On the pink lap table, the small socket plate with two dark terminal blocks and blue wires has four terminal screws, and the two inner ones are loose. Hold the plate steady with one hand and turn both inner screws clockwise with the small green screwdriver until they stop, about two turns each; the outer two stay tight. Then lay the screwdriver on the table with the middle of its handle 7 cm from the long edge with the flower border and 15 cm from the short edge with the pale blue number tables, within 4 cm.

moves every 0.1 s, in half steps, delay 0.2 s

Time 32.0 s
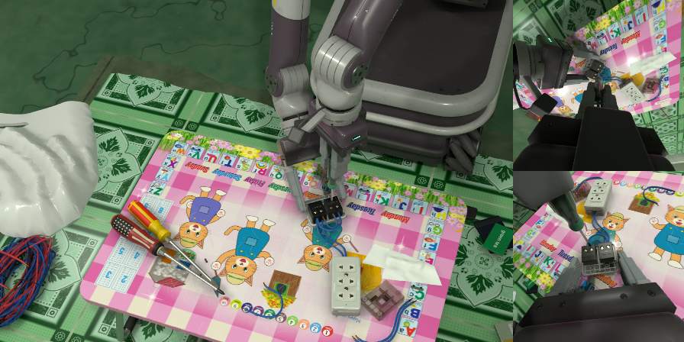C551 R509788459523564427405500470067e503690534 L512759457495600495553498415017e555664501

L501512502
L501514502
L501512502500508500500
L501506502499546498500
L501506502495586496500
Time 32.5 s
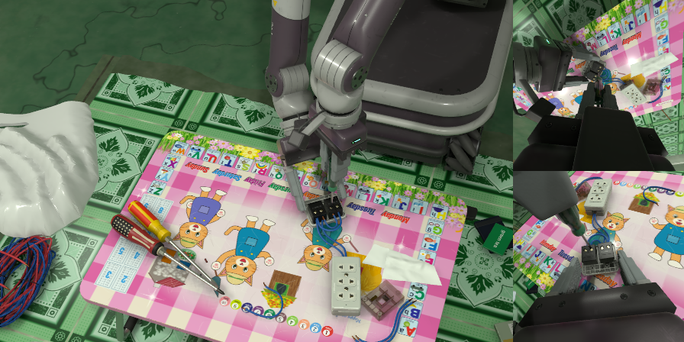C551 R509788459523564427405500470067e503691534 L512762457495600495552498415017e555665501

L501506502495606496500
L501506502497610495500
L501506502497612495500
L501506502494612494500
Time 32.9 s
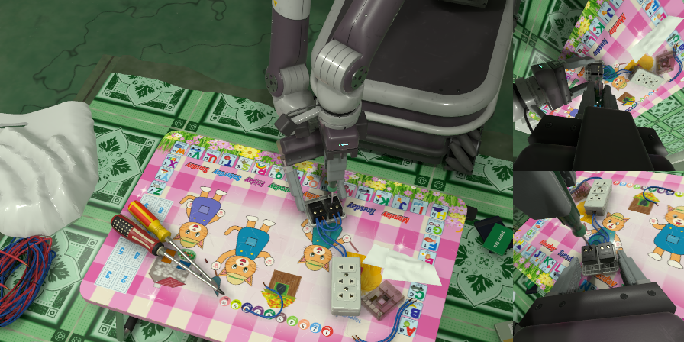C551 R509788459523564427405500470067e503691534 L512762457495600495493494400017e555665501

L501506502494612494500
L501506502496612493500
L501506502497612495500
L501506502497612495500
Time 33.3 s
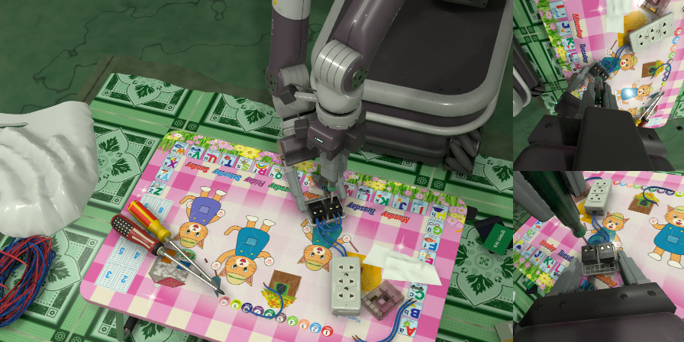C551 R509788459523564427405500470067e503691534 L512762457495600495421493439017e555665501

L501508502496610493500
L502508503494610494500
L502510503495610496500
L502510503497610495500
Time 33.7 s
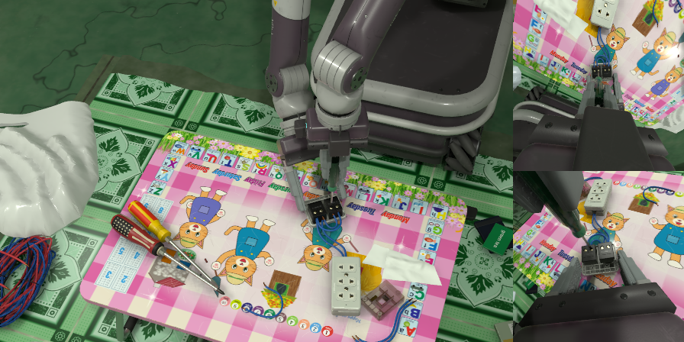C551 R509788459523564427405500470067e503691534 L512762457496600495401496517017e555665501

L502510503496612493500
L502512503494612494500
L502512503494610494500
L502512503497610495500
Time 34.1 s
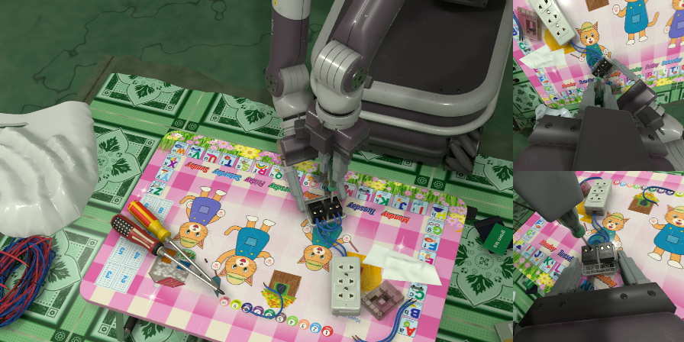C551 R509788459523564427405500470067e503691534 L512762457495600495446502584017e555665501

L502512503497612495500
L504512502496612493500
L504512502494610494500
L504512502496610493500
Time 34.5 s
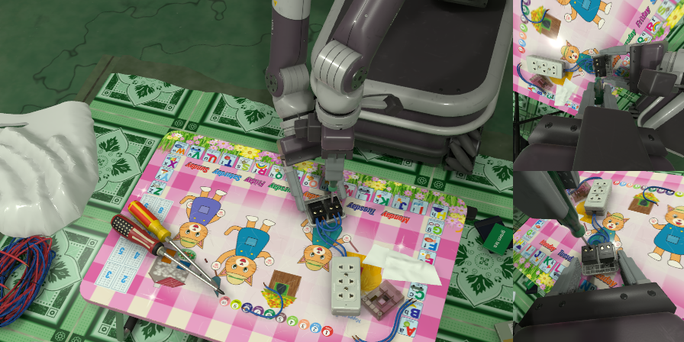C551 R509788459523564427405500470067e503691534 L512762457495600495525506597017e555665501

L504512502496612493500
L504512502494612494500
L504512502494612494500
L503512501496610493500
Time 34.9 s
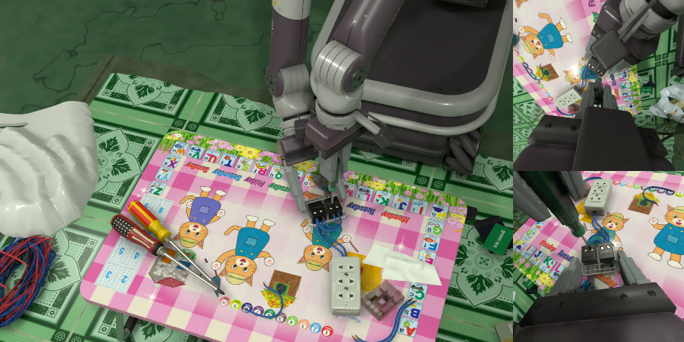C551 R509788459523564427405500470067e503691534 L512762457495600495588506547017e555665501

L503512501496612493500
L504512502495604496500
L502512503496566498500
L502512503499526498500
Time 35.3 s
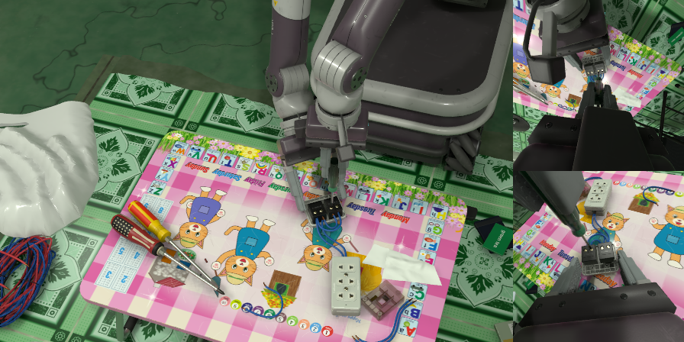C551 R509788459523564427405500470067e503691534 L512762457495600495592502460017e555665500

hold
hold
L501498502
L500486500501492502500
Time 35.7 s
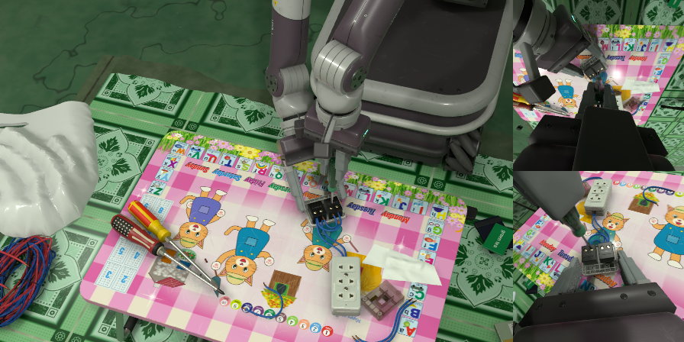C551 R509788459523564427405500470067e503691534 L512762457495600495586501450017e554665500

L500482500502454503500
L501486502503414505500
L501494502505394504500
L501498502505392504500
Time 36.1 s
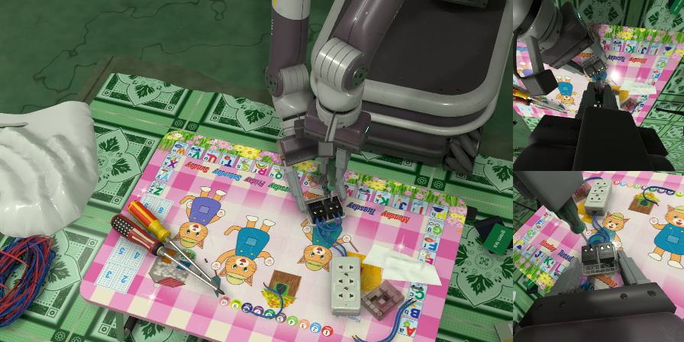C551 R509788459523564427405500470067e503690534 L512760457495600495596503472017e555663501

L501498502503390505500
L500496500504392507500
L500498500504390507500
L501500502506390506500
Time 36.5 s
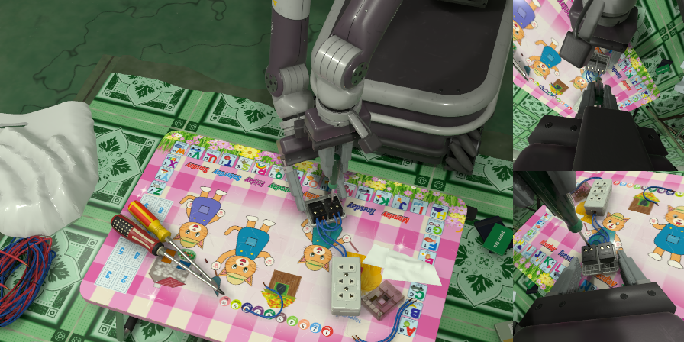C551 R509788459523564427405500470067e503690534 L512759457495600495586507551017e555663501

L501498502506390506500
L500498500505390504500
L500498500503390505500
L500498500504390507500
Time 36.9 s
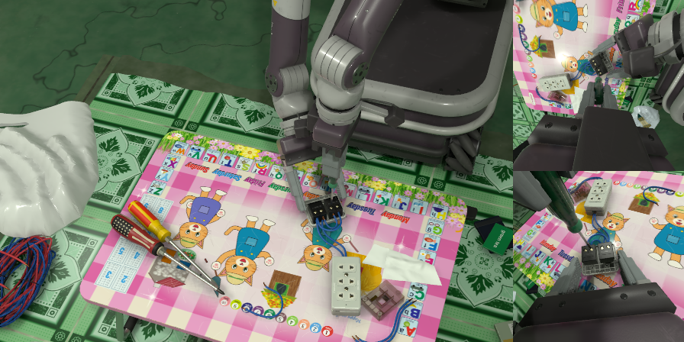C551 R509788459523564427405500470067e503690534 L512759457495600495521506598017e555663501

L500496500504392507500
L501498502506392506500
L501498502504392507500
L500498500503390505500
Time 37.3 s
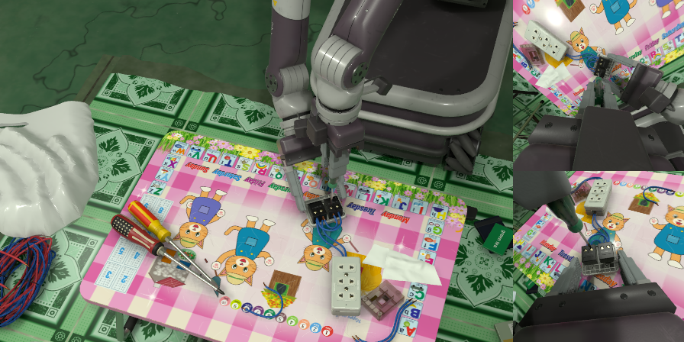C551 R509788459523564427405500470067e503690534 L512759457495600495443501582017e555663501

L500498500505390504500
L500498500504390507500
L500498500504390507500
L501498502504390507500
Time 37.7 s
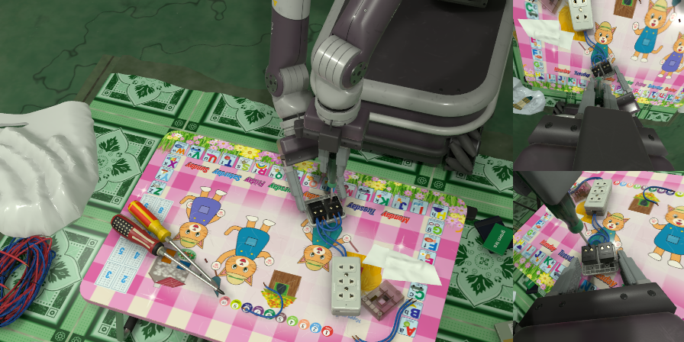C551 R509788459523564427405500470067e503690534 L512759457496600495401497514017e555663501

L500498500504392507500
L502498499503392505500
L503498501503390505500
L501498502504392507500
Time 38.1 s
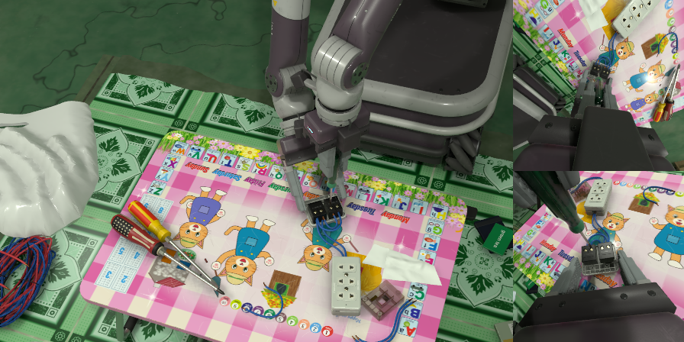C551 R509788459523564427405500470067e503690534 L512759457495600495423493437017e555663501

L500498500504392507500
L500498500503390505500
L501498502503390505500
L501498502503398505500
